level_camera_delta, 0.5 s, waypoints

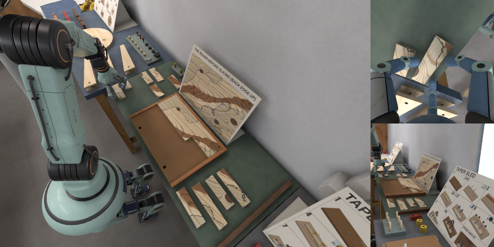R -365 677 642, 5 100 3, -85 6 -53, 57, tips 0 -37 139, 32 18 138, -32 19 138. Base. Camera 693, 0 84 54, 100 0 0

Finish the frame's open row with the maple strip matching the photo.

R500510500500500500501t500500499i500500500m499500501 B500500500
